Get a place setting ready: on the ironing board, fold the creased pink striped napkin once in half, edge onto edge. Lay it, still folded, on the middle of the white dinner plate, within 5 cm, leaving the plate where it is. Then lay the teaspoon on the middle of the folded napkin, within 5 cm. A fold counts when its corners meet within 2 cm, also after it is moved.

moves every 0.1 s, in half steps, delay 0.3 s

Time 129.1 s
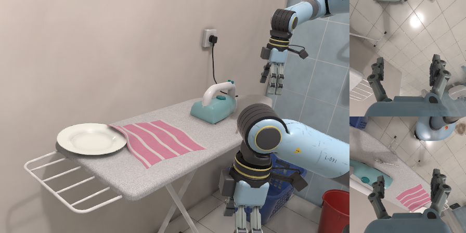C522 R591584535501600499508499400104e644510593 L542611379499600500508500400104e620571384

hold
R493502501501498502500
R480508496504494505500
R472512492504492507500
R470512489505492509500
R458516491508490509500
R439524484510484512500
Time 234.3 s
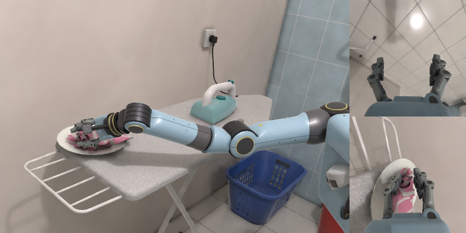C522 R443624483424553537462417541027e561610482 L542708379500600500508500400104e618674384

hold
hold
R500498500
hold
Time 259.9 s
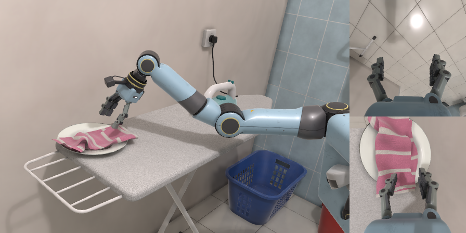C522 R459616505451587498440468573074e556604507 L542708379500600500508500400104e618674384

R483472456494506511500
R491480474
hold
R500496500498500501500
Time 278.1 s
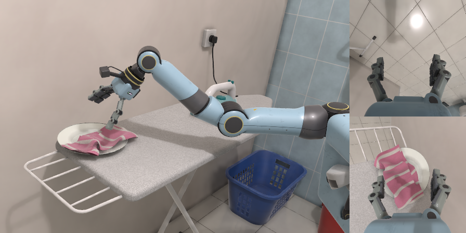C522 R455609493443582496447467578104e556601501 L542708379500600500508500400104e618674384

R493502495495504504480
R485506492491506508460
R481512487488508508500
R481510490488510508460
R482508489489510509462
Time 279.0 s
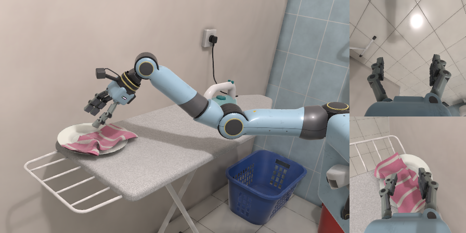C522 R449612490436576492457473586031e556604500 L542708379500600500508500400104e618674384

R484514490487510509500
R482520494488512505500
R485528497487512501500
R486532499487512501500
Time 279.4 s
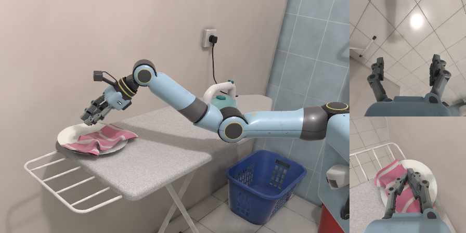C522 R446614488431572490464477590000e557606500 L542708379500600500508500400104e618674384

R489530502487512501500
R493520501
R498506501
R502500499500500500500
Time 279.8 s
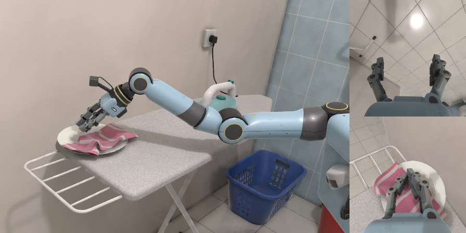C522 R442620488430570490472485595000e557607500 L542708379500600500508500400104e618674384

hold
hold
R501498502
R503502503500500497500
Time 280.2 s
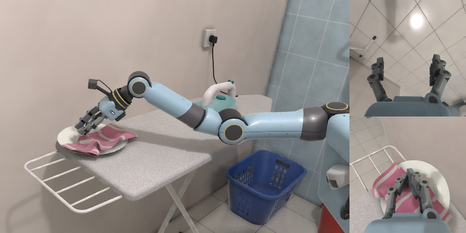C522 R442621488430571490473486595000e557607500 L542708379500600500508500400104e618674384

R504506505
R504506505
R504506505
R503506503500500497500
R503508503
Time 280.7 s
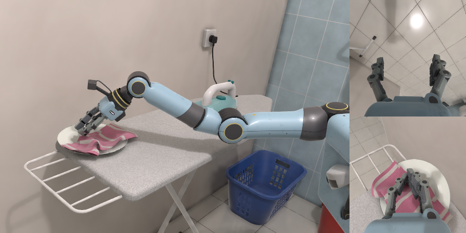C522 R442622489431571490473487595000e557607500 L542708379500600500508500400104e618674384

R504504505
R504508505
R502506506
R501506504500500497500
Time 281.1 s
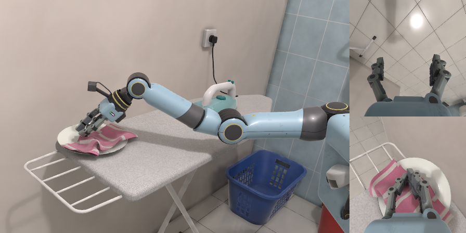C522 R443624489432572490472487595000e557608501 L542708379500600500508500400104e618674384

R504506505
R504506505
R504508505
R502508506500500497500
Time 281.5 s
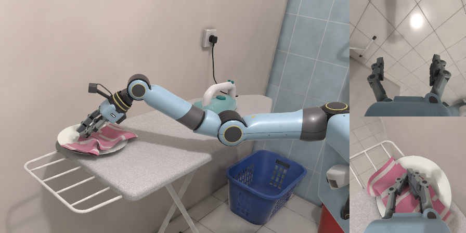C522 R443625490432573490472487595000e557608501 L542708379500600500508500400104e618674384

R504508505
R504506505
R504508505
R503506503
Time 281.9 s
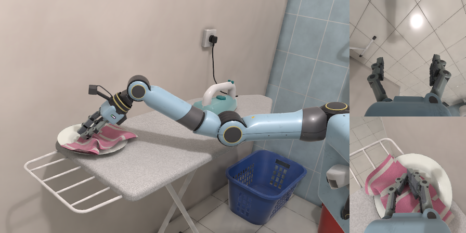C522 R444627491433574490472487595000e557609502 L542708379500600500508500400104e618674384

R503506503500500497500
R503506503
R504506505
R504508505
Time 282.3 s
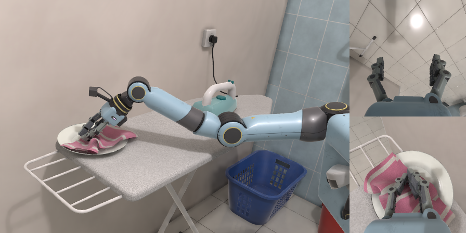C522 R444629492434574490472487595000e557611502 L542708379500600500508500400104e618674384

R504506505502500499500
R503504503
R500498500500500500500
R499498498
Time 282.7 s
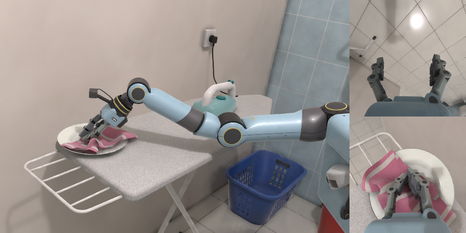C522 R445630493435575491472487595000e557612503 L542708379500600500508500400104e618674384

hold
hold
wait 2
R502488499
R501478502
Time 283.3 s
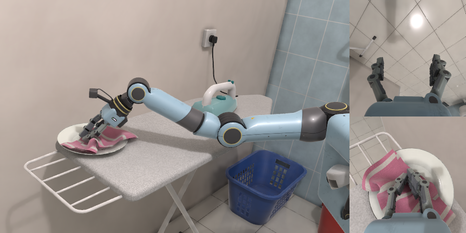C522 R445630493435575491472487595000e557611503 L542708379500600500508500400104e618674384

R505470509500500497500
R510470518500500494500
R514472525500500494500
R515474527500500494500
R511484519
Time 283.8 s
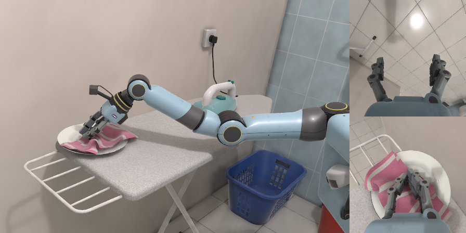C522 R445626494436576491472488595000e557608503 L542708379500600500508501400104e618674384

hold
R502500499
hold
hold
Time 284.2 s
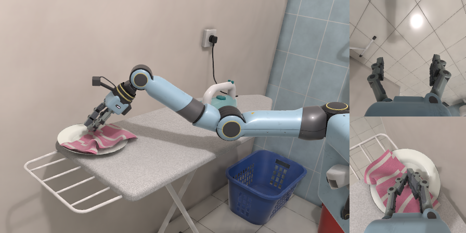C522 R447622498438578491471488595000e557607505 L542708379500600500508500400104e618674384

hold
hold
R501502502502500499500
R503506503
R503508503502500499500
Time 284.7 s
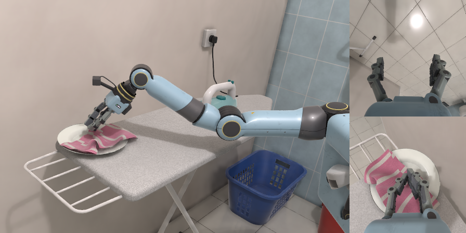C522 R447622498438578491471488595000e557607505 L542708379500600500508500400104e618674384

R501510504500500497500
R501510504
R504508505500500497500
R504508505
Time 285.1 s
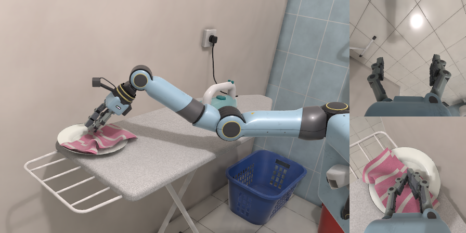C522 R447624498439579491471488595000e557607505 L542708379500600500508500400104e618674384

R503508503500500497500
R504508505500500497500
R504506505500500497500
R505506506500500497500
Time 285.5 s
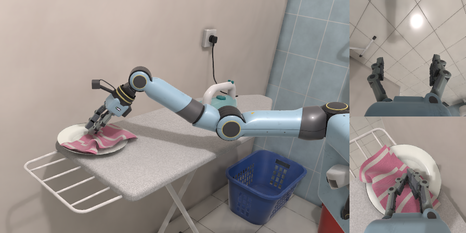C522 R448626499440580492471488595000e557607506 L542708379500600500508500400104e618674384

R502506506500500497500
R504508507
R505506506500500497500
R505508506
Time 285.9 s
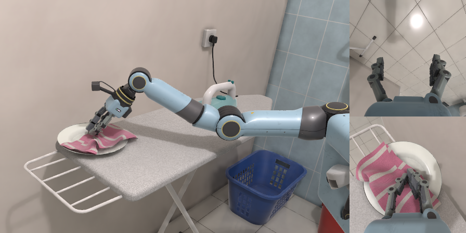C522 R448628500442581492471489595000e557607506 L542708379500600500508500400104e618674384

R504506505500500497500
R505508506
R504506507502500496500
R504506507
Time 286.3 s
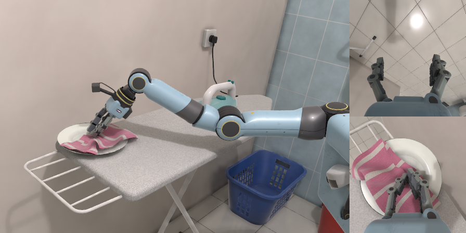C522 R449629501444582492471489595000e557608507 L542708379500600500508500400104e618674384

R505504506
R505508506500500497500
R505506506
R502498499500500500500
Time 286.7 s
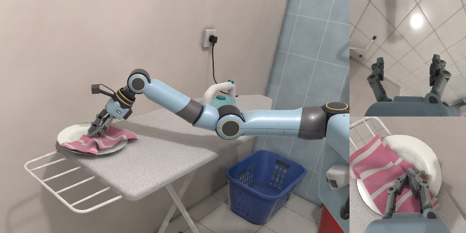C522 R450631502445583492470489595000e557608508 L542708379500600500508500400104e618674384

hold
hold
hold
R500500500
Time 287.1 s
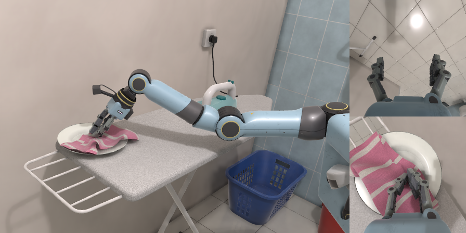C522 R450631503445583492470489595000e557608508 L542708379500600500508500400104e618674384

hold
R500496500
R500486500
R497476497
R493468485500500506500
R486470472498500513500
R480476462496500517500
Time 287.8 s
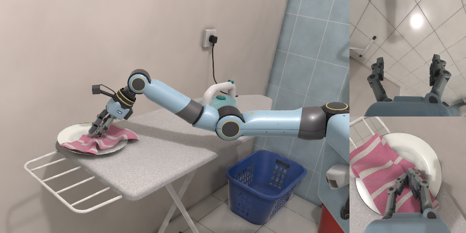C522 R450629503445583492470489595000e556606508 L542708379500600500508500400104e618674384

R475484456496500517500
R473492454497500515500
R479498460499500514500
R489502478
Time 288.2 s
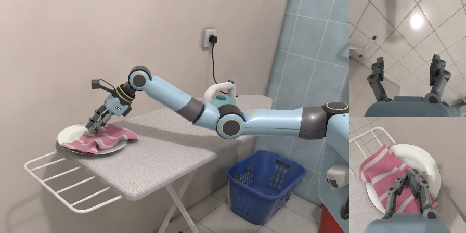C522 R446624496438578491471488595000e556606504 L542708379500600500508500400104e618674384

R496500493500500506500
hold
hold
hold
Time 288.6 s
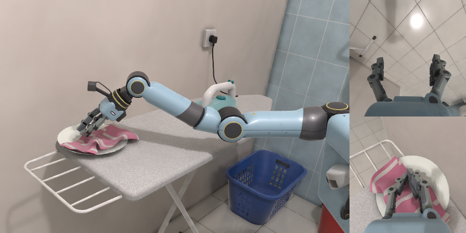C522 R443624490433574490472487595000e557606501 L542708379500600500508500400104e618674384

R503504503500500497500
R505508506
R505510509499500496500
R507512508
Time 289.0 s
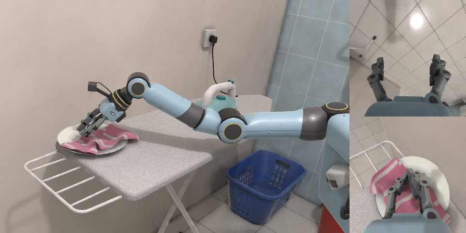C522 R443624491433573490472487595000e557607502 L542708379500600500508500400104e618674384

R504508507500500497500
R505510506502500496500
R504508507502500496500
R505510506
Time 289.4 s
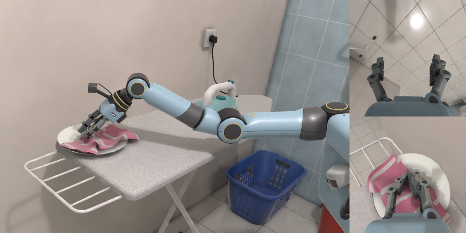C522 R444627492435575490472488595000e557608502 L542708379500600500508500400104e618674384

R507510508500500497500
R507508508500500494500
R508504509
R508500509500500497500
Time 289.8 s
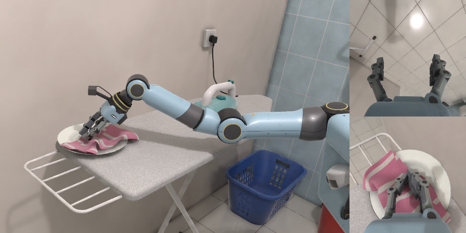C522 R445629494436576491472488595000e557608503 L542708379500600500508500400104e618674384

R508500512500500497500
R508498512502500496500
R508500512
R508500512500500497500
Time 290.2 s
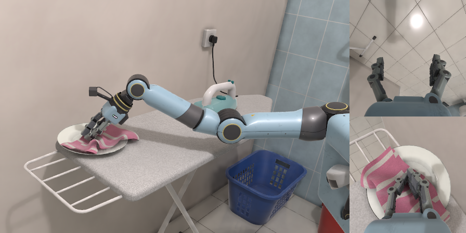C522 R446630495438578491471489595000e557609504 L542708379500600500508500400104e618674384

R508500512499502496500
R508500512
R508500512502500496500
R508502512
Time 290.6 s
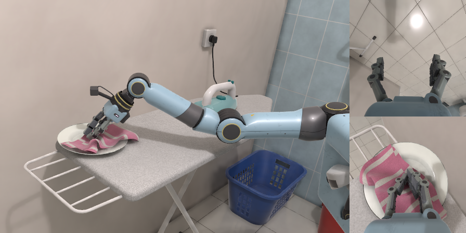C522 R447630498441580491472489595000e557609505 L542708379500600500508500400104e618674384

R508502512502500496500
R508504509499500496500
R506502510499500496500
R506502510500500497500
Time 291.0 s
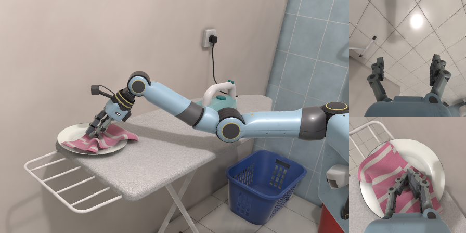C522 R449630500442581492471489595000e557609506 L542708379500600500508500400104e618674384

R507500508502500496500
R507500508
R505500509500500497500
R505500509500500497500
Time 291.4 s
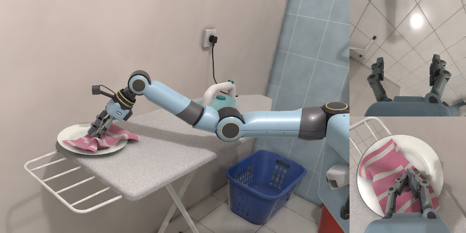C522 R450631502445583492471490595000e557609507 L542708379500600500508500400104e618674384

R504500505
hold
R501500502
hold
